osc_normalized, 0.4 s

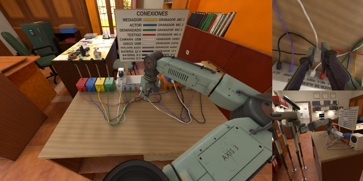R 682 -66 77, 11 5 -99, -37 93 1, 16. Base. Head 0 41. Camera 240 0 505, 75 0 -66, 0 -100 0

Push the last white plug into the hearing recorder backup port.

[0.235, -0.030, -0.063, 0.002, -0.009, -0.260, 0.85, 0.000, 0.000, 0.000, 0.000, 0.000]
